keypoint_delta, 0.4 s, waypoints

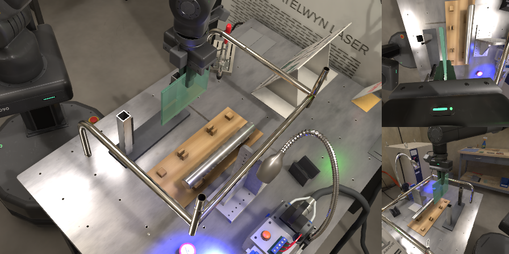R 43 624 591, 2 100 3, 74 1 -67, 6. Camera 888, 7 80 59, 100 -8 0

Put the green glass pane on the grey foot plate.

R440474505505499499497500507
